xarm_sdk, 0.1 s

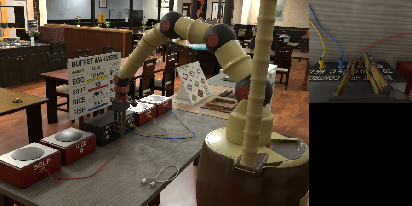R 717 -117 57, 2 0 -100, -8 100 0, 27. Base. Camera -246 1110 674, 51 -81 -28, -84 -54 4
arm.set_servo_cartesian([716.7, -117.4, 57.0, -179.9, 1.1, -175.3])
arm.set_gripper_position(176)
base.move(0.0, 0.0, 0.0)

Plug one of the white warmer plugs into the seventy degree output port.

arm.set_servo_cartesian([714.9, -117.5, 66.1, -180.0, 1.1, -175.3])
base.move(0.0, 0.2, 0.0)
